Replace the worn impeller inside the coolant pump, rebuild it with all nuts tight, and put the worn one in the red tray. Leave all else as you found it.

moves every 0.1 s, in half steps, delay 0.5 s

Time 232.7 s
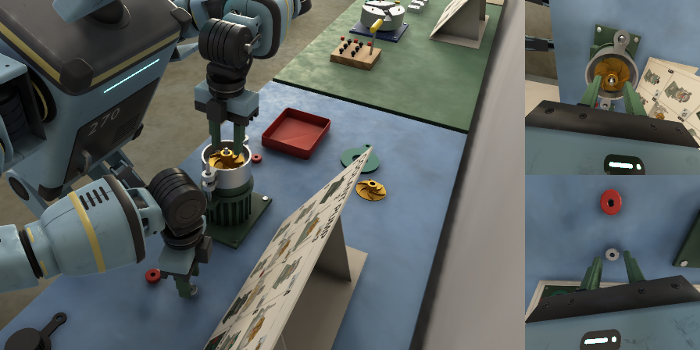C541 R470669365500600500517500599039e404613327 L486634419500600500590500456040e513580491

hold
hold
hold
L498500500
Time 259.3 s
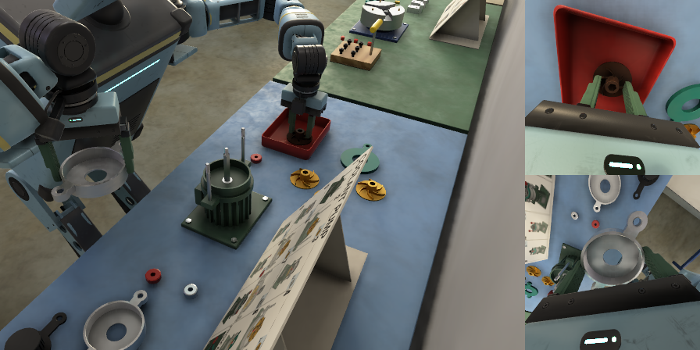C541 R435617378500600500403500478099e387590326 L529671494500600500590500456040e508607568

L564504419
L564506419
L566506422
L566506420
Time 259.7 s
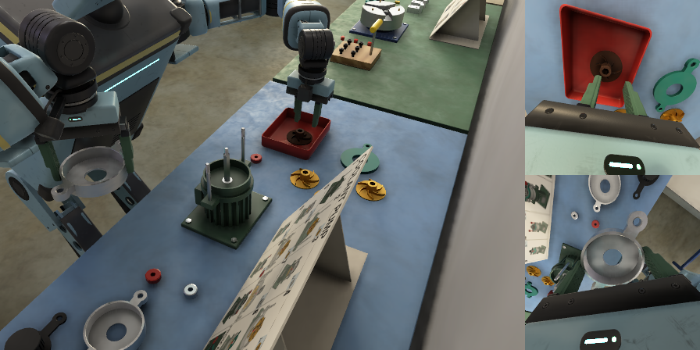C541 R435616378500600500403500478099e387590326 L533661490500600500590500456040e510604565

L566506420e518500404
L566506422e513500399
L566506422e506504393
L563508425
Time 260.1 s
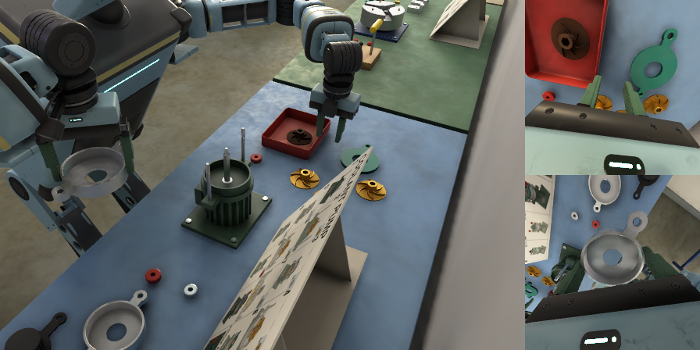C541 R435617378500600500403500478099e387590326 L547661472499600501590501456040e519603547

L558504433
L545504447
L530504466
L517502483
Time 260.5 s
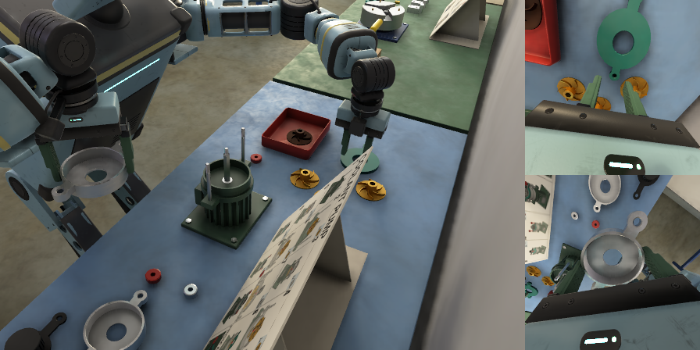C541 R435617378500600500403500478099e387590326 L563662453499600501590501456040e523604519

hold
hold
hold
hold
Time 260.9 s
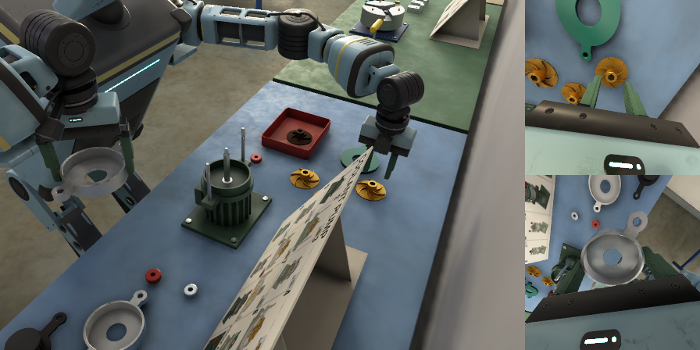C541 R435617378500600500403500478099e387590326 L571663442499600500590501456040e522606502

hold
hold
hold
L489506506
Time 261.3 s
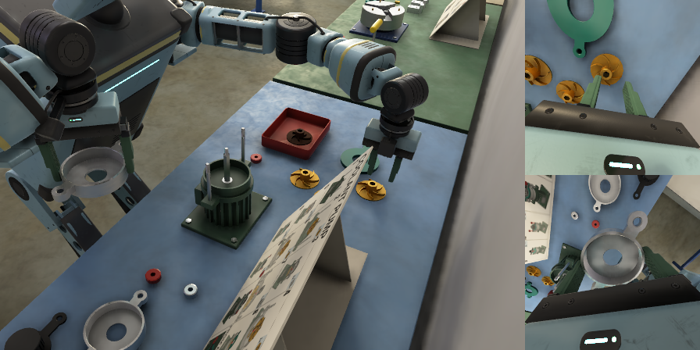C541 R435617378500600500403500478099e387590326 L573663441499600500590501456040e520607497

L480514513
L484532512
L493546505498500500500
L498542500
L500526500
L500512500
hold
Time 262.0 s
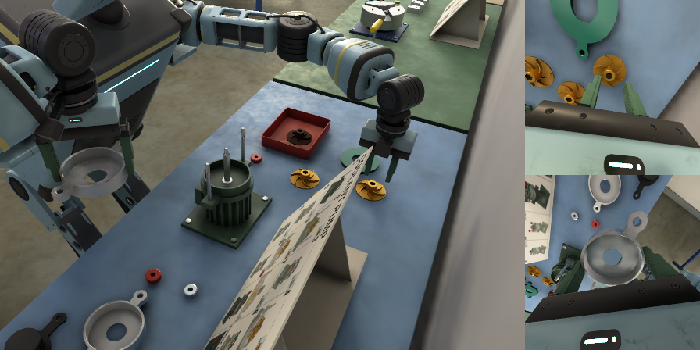C541 R435617378500600500403500478099e386590326 L570665442500600500590500456040e522608502

hold
hold
L500500500500500500460
hold
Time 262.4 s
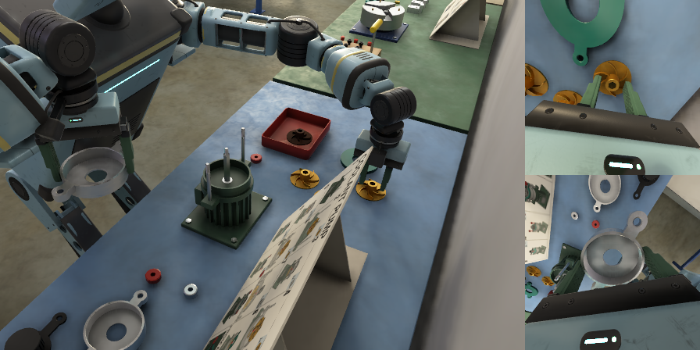C541 R436617378500600500403500478099e387590326 L570672443500600500590500456040e522611503

hold
hold
L500490500
L500474500502500500500
L494450497e500468502
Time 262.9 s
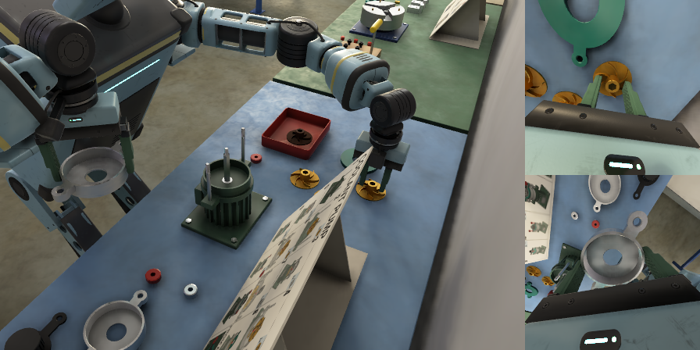C541 R435617378500600500403500478099e387590326 L570673443500600500590500456024e522611503

L485428493500498500500e501456508
L471412493500496500500e501452518
L453410488500492500500e501452520
L444412485500490500500e499452516
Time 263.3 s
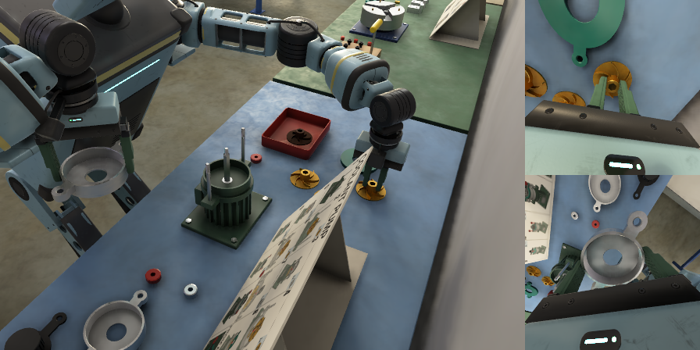C541 R435617378500600500403500478099e387590326 L570672443500600500590500456021e522611503

L440412482500490500500e496452512
L440412482502490502500e491454505
L440412482500490500500e492454499
L436418481500490500500e490456496
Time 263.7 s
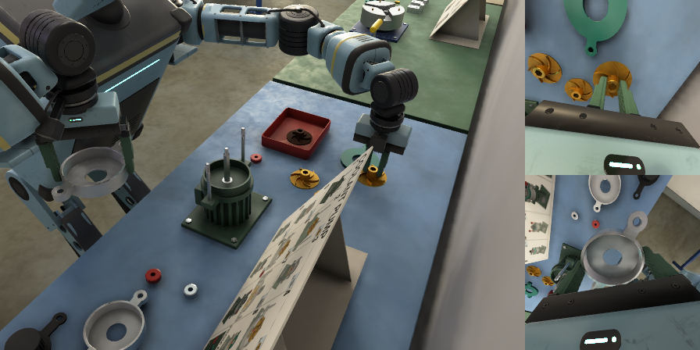C541 R435617378500600500403500478099e387590326 L565656441500600500591500458021e522601506

L433420479500490500500e487454494
L423436477500490502500
L413450475500490502500
L405468474500490502500
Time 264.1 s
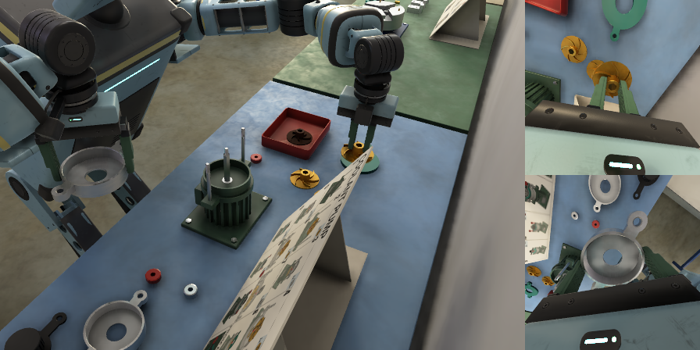C541 R435617378500600500403500478099e387590326 L553637438500600500594500465021e521591507

L399486471502490500500
L397498471500490500500e491484480
L397502471500492502500e489484478
L397502473500492502500e487482471
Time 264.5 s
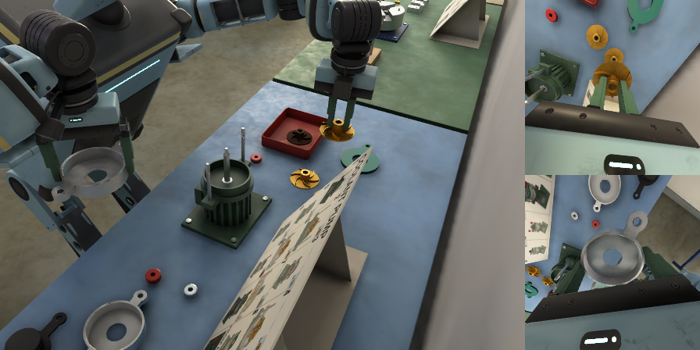C541 R435617378500600500403500478099e387590326 L539623434501600500596499472021e519584507

L397504473500490502500e485484467
L403504472500490500500e482482463
L413506475500492500500
L430504480500494500500
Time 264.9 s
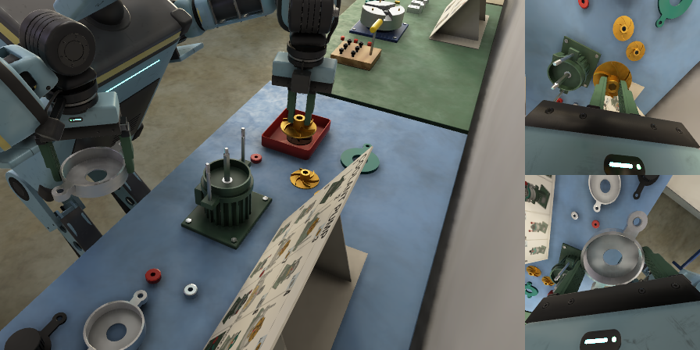C541 R435617378500600500403500478099e387590326 L518620428501600501598499479021e517580504

L453502488500496502500
L477500494
L492500499
hold
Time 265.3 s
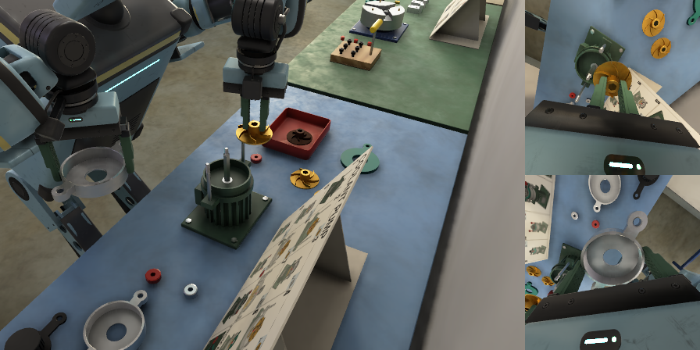C541 R435617378500600500403500478099e387590326 L496621422501600501599499486021e513576497

hold
hold
hold
hold
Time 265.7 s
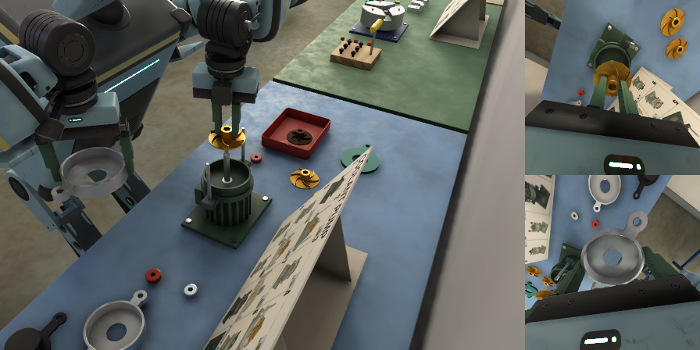C541 R435617378500600500403500478099e387590326 L485622419500600501599500489021e511575491

hold
L500502500500494500500
L500508498498488500500
L500512498498486500500
L500512500500486500500
L500512500500484500500
L500514500500486500500
L500520502500492500500
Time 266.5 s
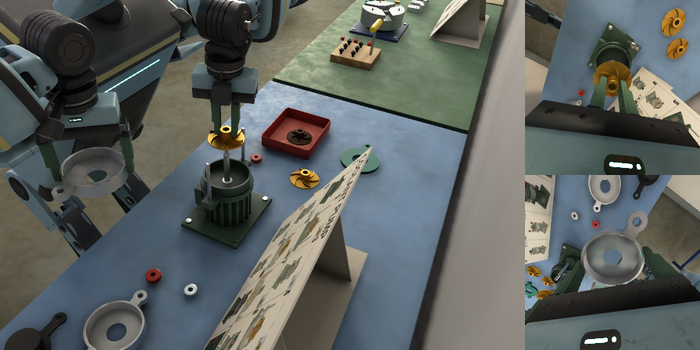C541 R435617378500600500403500478099e387590326 L485622419500600500600500491021e511575491

L500528502
L500534500
L500536500e503510496
L500546500
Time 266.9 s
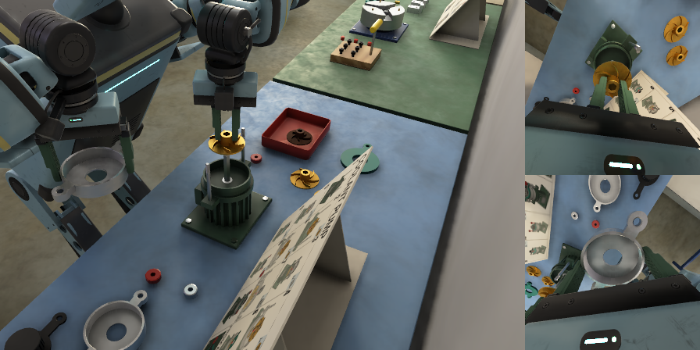C541 R435617378500600500403500478099e387590326 L485625419500600500600500502021e512576492

L500558498
L500562500
L502556500
L500538498
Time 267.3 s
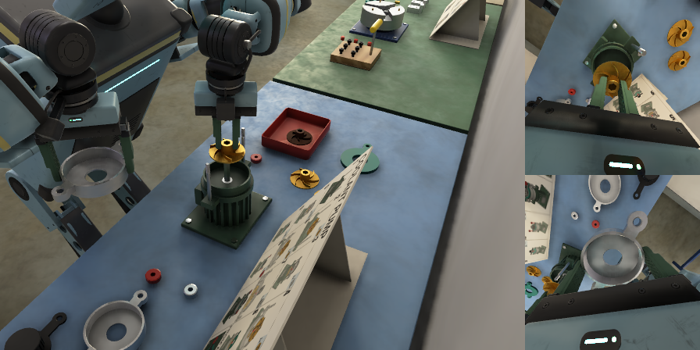C541 R435617378500600500403500478099e387590326 L486631419500600500600500506021e513578492

L500522500
hold
L500502500
hold
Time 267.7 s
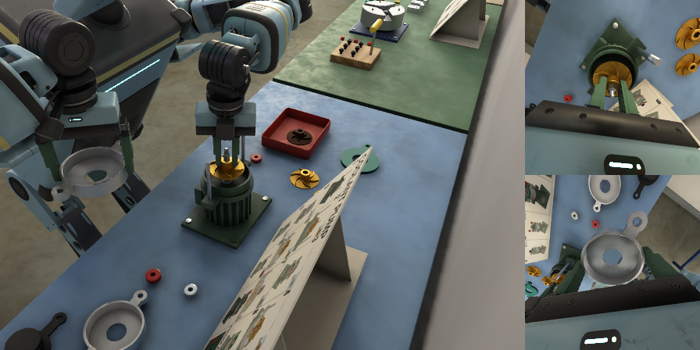C541 R435617378500600500403500478099e387590326 L485644419500600500600500505021e515585491

hold
L500502500500500500518
hold
hold
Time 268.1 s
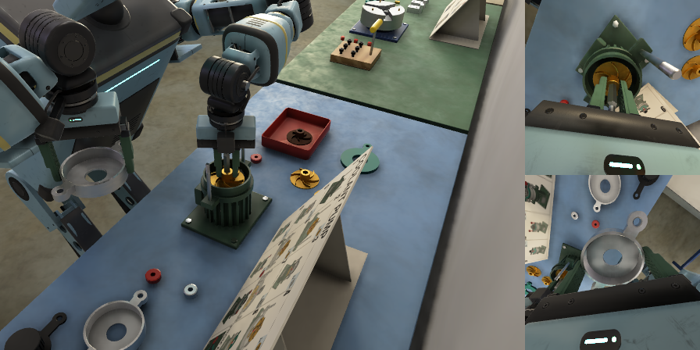C541 R435617378500600500403500478099e387590326 L485648419500600500600500505021e515587490

hold
L500490500
L500474500e494478501
L500452498
L500430498
L502418500
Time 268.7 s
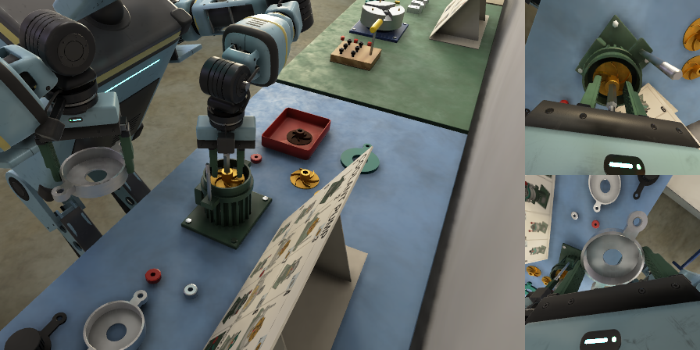C541 R435617378500600500403500478099e387590326 L485648419500600500600500505039e515587490

L502412500
R507500507 L521428506502504500500
R519502517 L557454513502510500500e504486527
R541504533 L587480523500514500500
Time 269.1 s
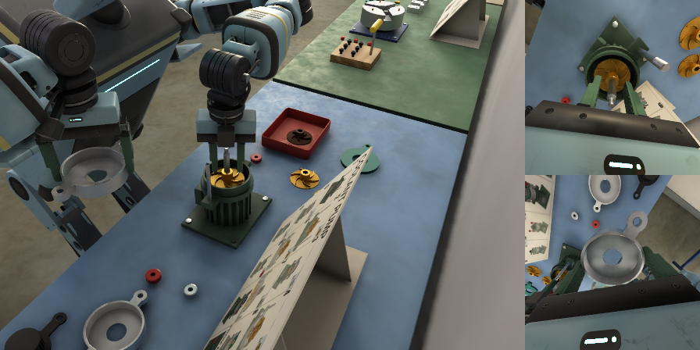C541 R435617378500600500403500478099e387590326 L485643419500600499600500505039e514583491

R562508551 L601494527500518500500
R577512563 L603508527500520500500
R582512570 L599518525500520500500
R583512573e602480545 L593536524500520498500e515528529
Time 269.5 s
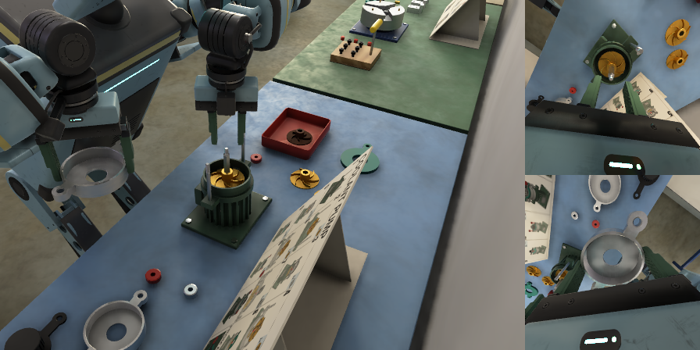C541 R436617378500600500403500478099e387590326 L487625419500600500600500504039e512576492

R583512573 L587554523500520498500e514530525
R584512571 L576568521498520500500
R586512571 L564580517498520500500
R582512568 L556590515500520498500
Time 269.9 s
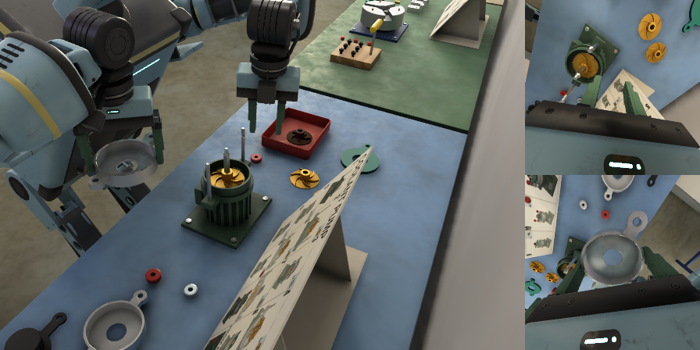C541 R450619390499600500403499478099e410586332 L510624425500600500599500490039e517581502

R575510563 L553590513500520498500
R559508550 L549584512498518498500e509544506
R539504535e533498536 L545578511498516498500e505536505
R521500518 L535562510500512500500
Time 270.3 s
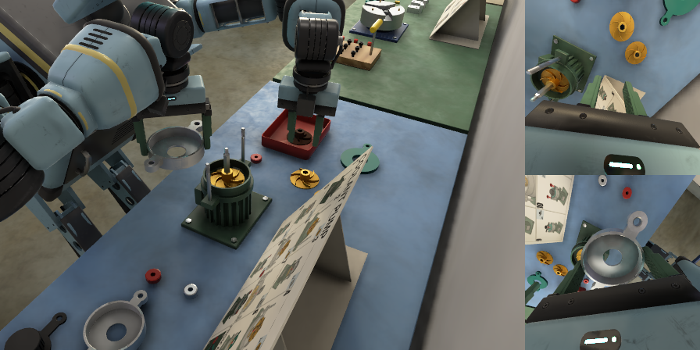C541 R466621403500600500403499478099e426583341 L526634429500600500597500477039e519587506

L524538504500508500500
L510526504
L504506501
hold
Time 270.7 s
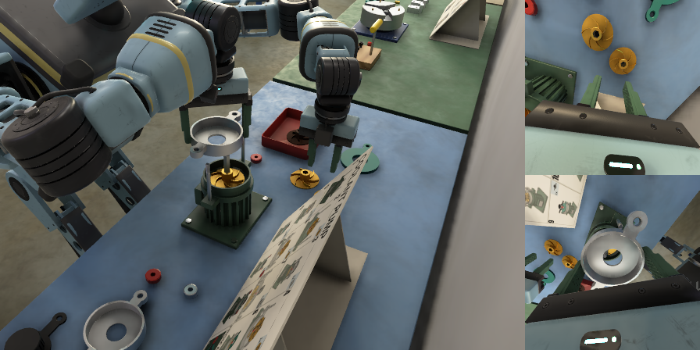C541 R483625417499600500403499478099e442584355 L539655433500600500592500461039e522600508

hold
hold
hold
hold
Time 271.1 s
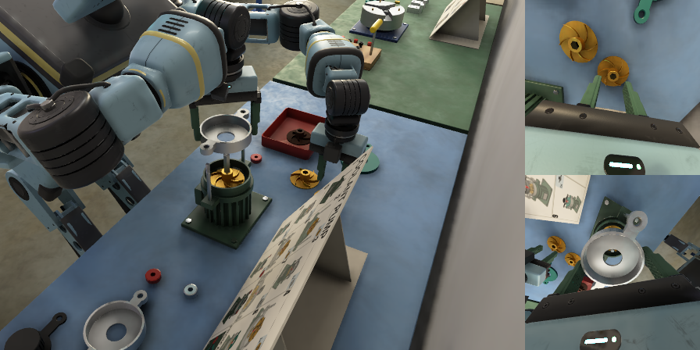C541 R485624418500600500403500478099e443583356 L543663433500600500590500456039e522603508

hold
R500512500 L500512498
R500526498 L500526498
R502534498 L500540498
R502538500 L500542498
R500550500 L498534500
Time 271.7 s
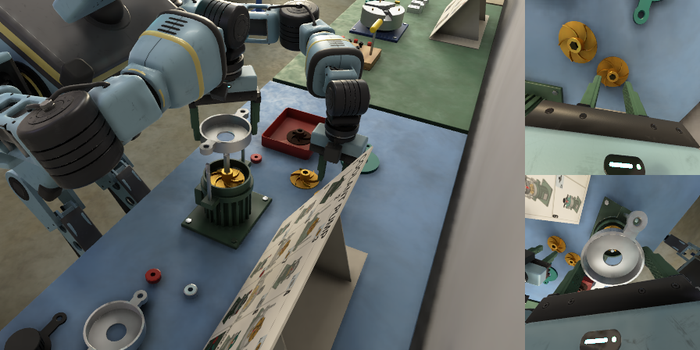C541 R484624418500600500403500478099e443583356 L543663434500600500590500457039e522603508

R500560500 L500520498
R500560500 L500510500
R500554500
R500536500
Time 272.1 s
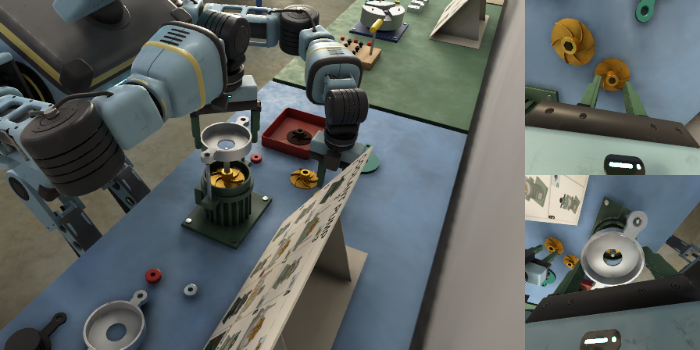C541 R485630418500600500403500478099e443585355 L543669433500600500590500457039e523606507

R500520500 L500500500
R500508500
hold
hold
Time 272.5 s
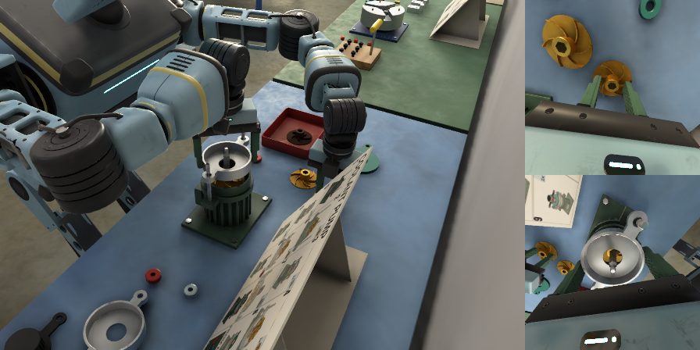C541 R485643418500600500403500477099e444592354 L543673433500600500590500457039e522609506

R500502498500500500511 L500500500500502500460
hold
R500502500
hold
R500490500 L500490500
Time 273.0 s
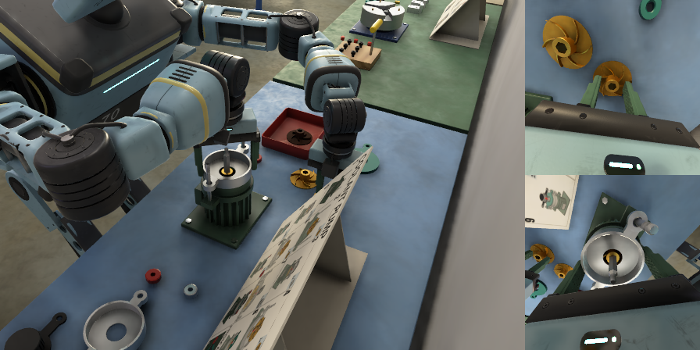C541 R485646418500600500403500478099e445595353 L543673433500600500590500457039e522609507

R500472500 L500474500e500480502
R500450500 L496450497e499470504
R498428502 L488426496e497458504
R495418495 L479410494
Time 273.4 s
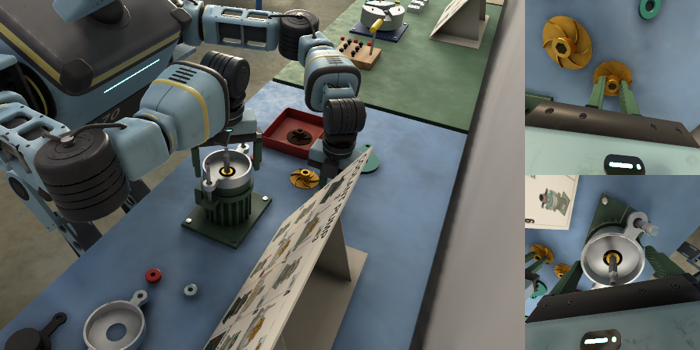C541 R485647418500600500403500478110e444595353 L543673433500600500590500456025e523609507

R488418484 L467402490
R477442458 L457406491
R461470429 L455402489500500500500
R448494408 L455404489e489450492
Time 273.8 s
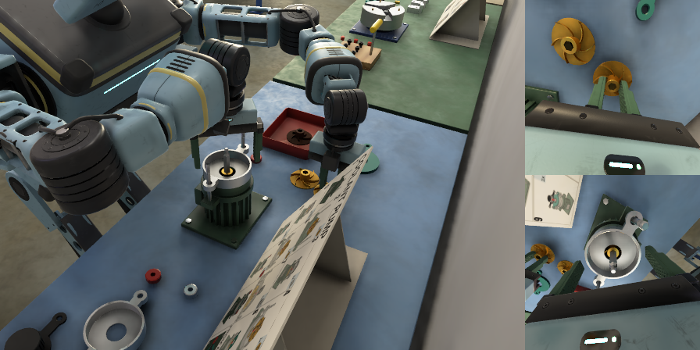C541 R485637418500600500403500478110e444590354 L542663433500600500590500456025e522603507

R445502402 L454406486e486446489
R445510404 L445410487e484450485
R447518406 L436418485e483452483
R448532408 L422442481e483462481
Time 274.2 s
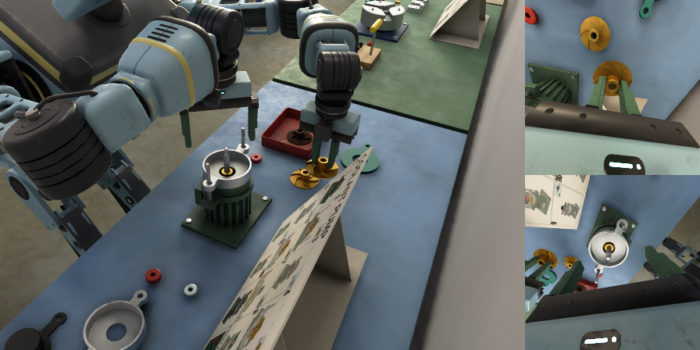C541 R481624412500600500403500478110e440584352 L535645431500600500590500456025e522595507

R452544413e408532456 L411466477e486474477
R455556417498498500500 L401488475e486482473
R458564422 L399500475e485484467
R458570426 L402506478e486488465
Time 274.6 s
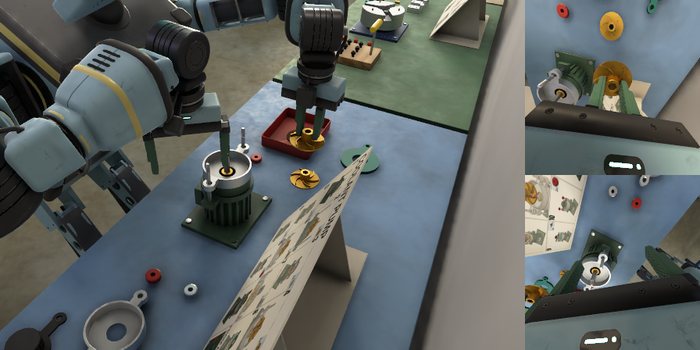C541 R469626392500600500403500478110e422588337 L524626429501600500590499456025e519585505

R458570426 L412506479e485490467
R459570428 L432506485e487492471
R459572428 L455502490
R463568431 L475500494
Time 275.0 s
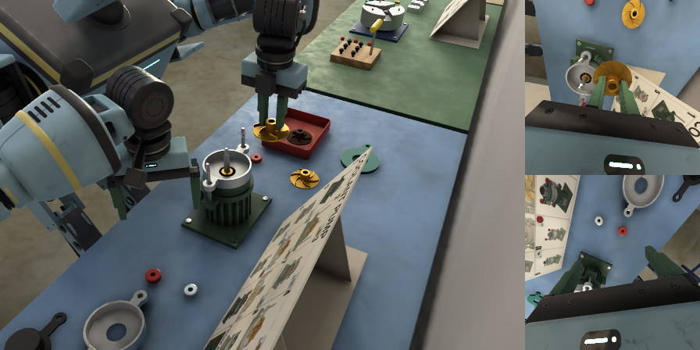C541 R459636373501600500403501477110e402596327 L504620424501600500590499456025e515578500

R466562436
R472548449
R479534466
R489518482
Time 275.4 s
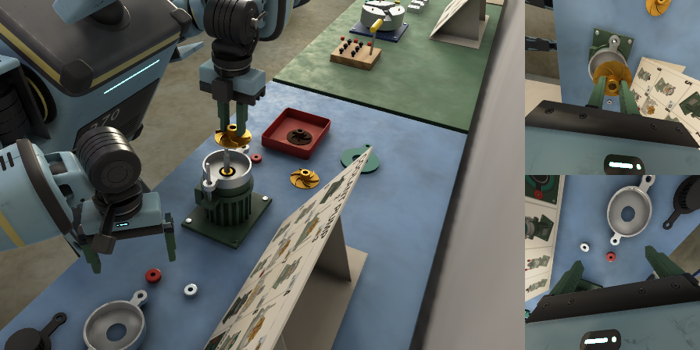C541 R448653356500600500403500476110e379606324 L486621420501600500590499456025e512575492

hold
R500500498
hold
hold
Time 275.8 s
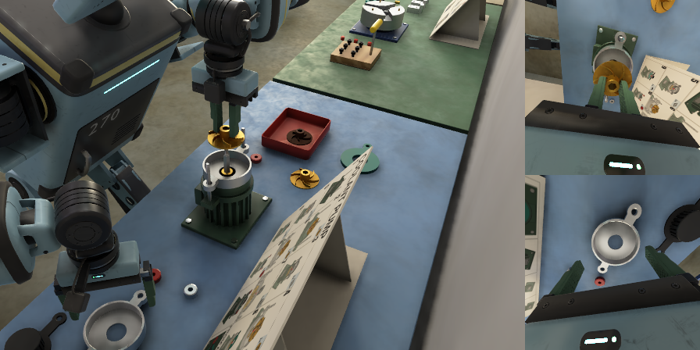C541 R442663345500600500403500477110e369609325 L485621420501600500590499456025e511575492

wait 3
R500514500 L500512500
R500530502502500502500 L500524498500500502500
R500544502 L500532498
R500550500 L500530500
R498540500 L498530500
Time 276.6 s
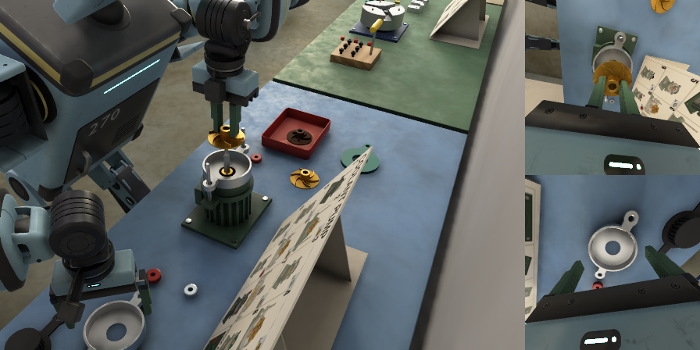C541 R441665344500600500403500477110e367609326 L485621420500600500590500456025e512576492

R498524502 L498530500
R500510502 L500534500
R500504500 L500538500e504512499
L500542500
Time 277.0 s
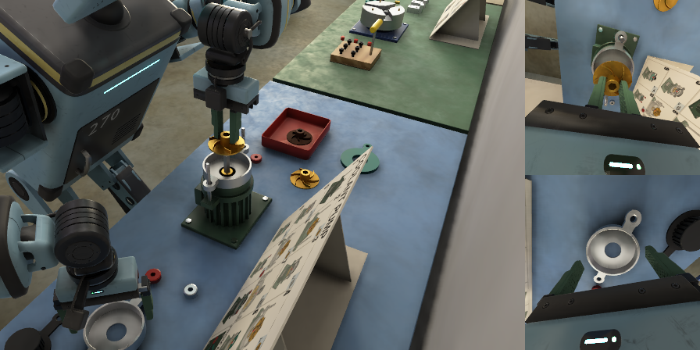C541 R442672344499600500403499477110e368611325 L485627419500600500590500456025e513579491

L500540500
L500532502
L500518500
hold
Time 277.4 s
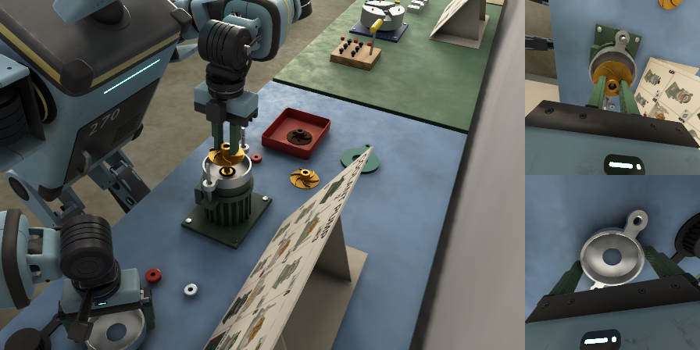C541 R441676344499600500403499477110e368612325 L485633419500600500590500456025e514582491

hold
hold
R500500500500502500460 L500502500500500500515
R500500500500502500460
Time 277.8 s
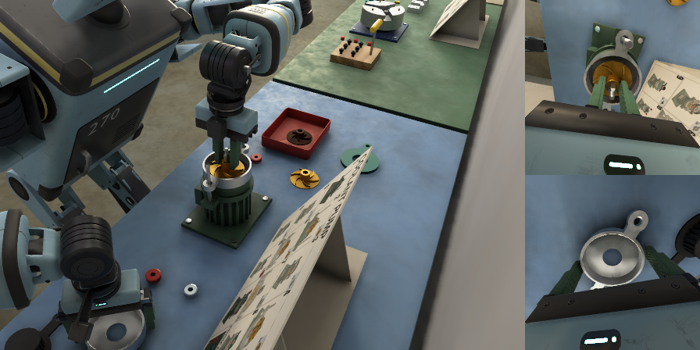C541 R441677344499600500403499477110e368612325 L485642419500600500590500456025e515586491

R500500500500500500460
R500500500500500500460
R500500500500500500490
R500500500500500500490
R500490500500500500490 L500490500
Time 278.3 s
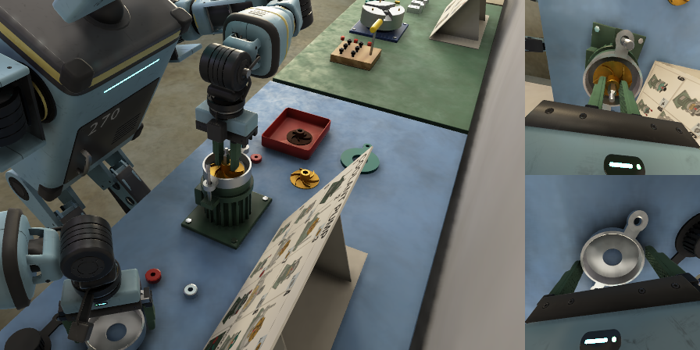C541 R441676344499600500403500477110e368612325 L485642419500600500590500456030e515586491

R500474500498500498500 L500474500
R503452505 L500452500
R506428513 L500430502e489462506
R514414527e525478496 L511424508
R523410542e540472492 L529434521
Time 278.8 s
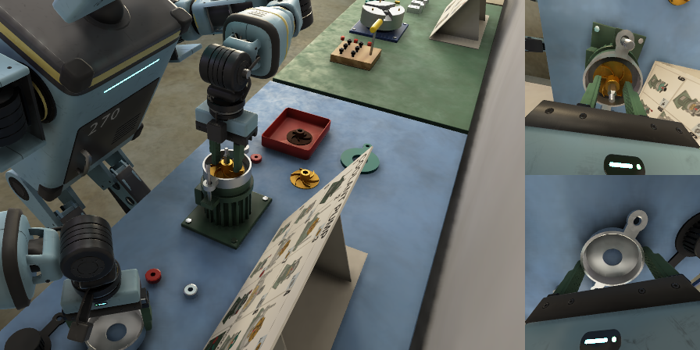C541 R441676344499600500403499477099e368612325 L485642419500600500590500456040e515586491

R530412550 L553456537
R530412552 L572482553
R530412554 L584502559e522510573
R530414554 L585518561
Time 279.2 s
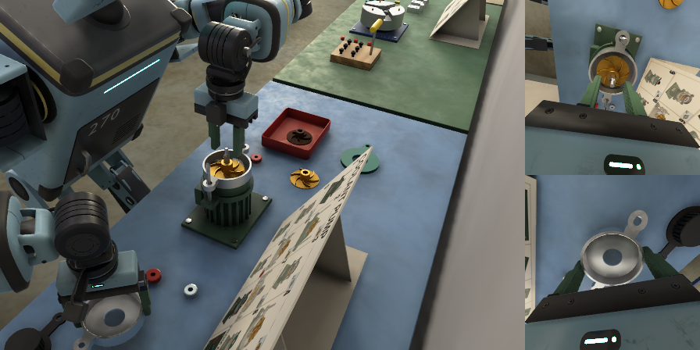C541 R442664346501600500403501477099e368610325 L485630419500600500590500456040e514581491

R531416556 L580534558
R533422560 L572554555
R538432567 L563568547
R544448576 L552582539e511540542
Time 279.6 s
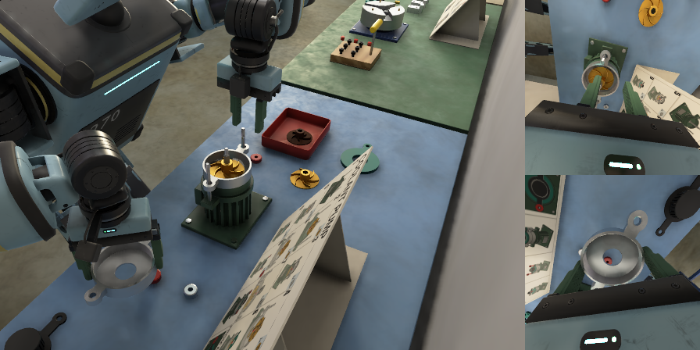C541 R449643358501600499403500477099e382602324 L500623430500600500590500456040e517579505

R549468585 L545590534
R552486590 L541594531
R552496592 L538590529
R552502592e587478551 L534580526
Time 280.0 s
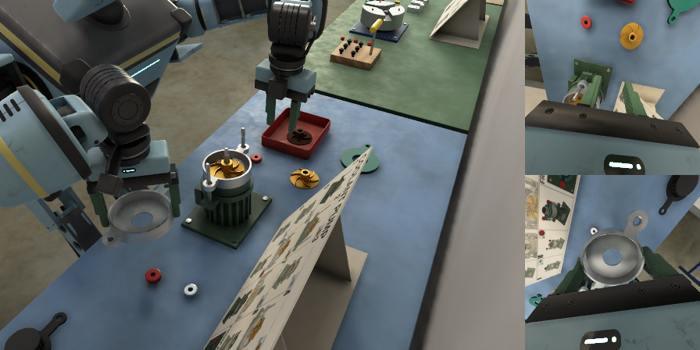C541 R457627371500600499403500477099e398593327 L516633441499600500590500456040e521587518

R552504592e582478556 L527564521
R552506590e577482559 L518542513
R549506585 L511522508
R544504578
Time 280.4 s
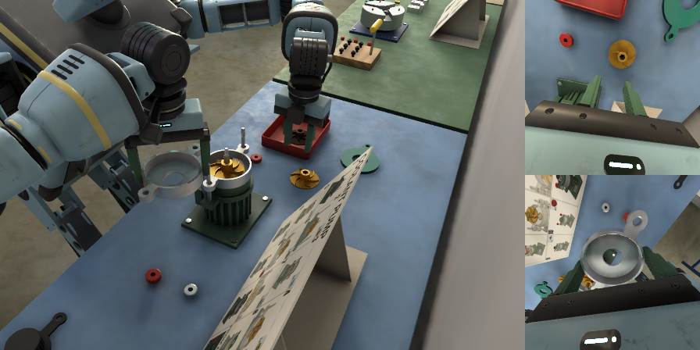C541 R468622389500600499403500477099e418587335 L525653448499600500590501456040e523597525

R534504562 L500502500
R522502540
R511502520
R505500507
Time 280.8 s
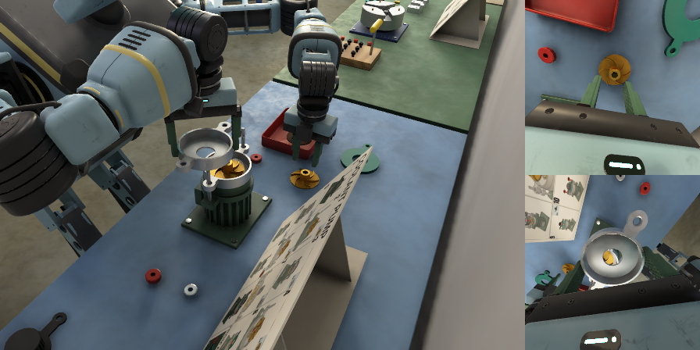C541 R479623408500600499403500477099e435583348 L530663451500600500590500456040e523602528

hold
hold
hold
hold
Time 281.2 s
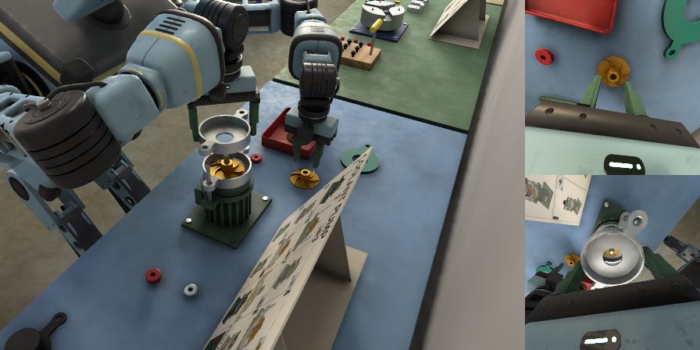C541 R484624418500600499403500477099e442582355 L530663451500600500590500456040e523603528

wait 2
R500512500 L502512500
R500526502502500502500 L502526498
R500538502 L502538500e501510494
R500542500 L502542500
R498548500 L500534500500500498500
R500552500 L500522500
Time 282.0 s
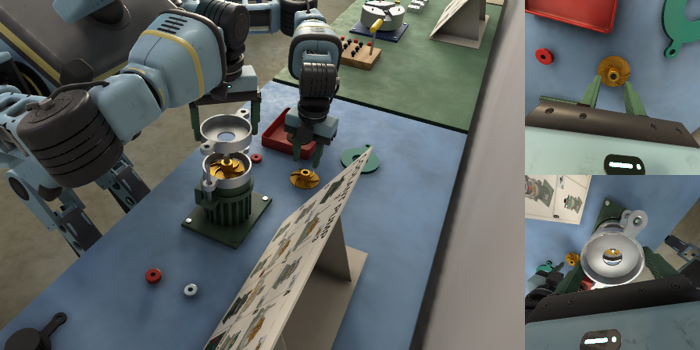C541 R485624418501600500403500477099e443583356 L530663451500600500590500456040e523603528

R500540500 L500510500
R500524500
hold
hold
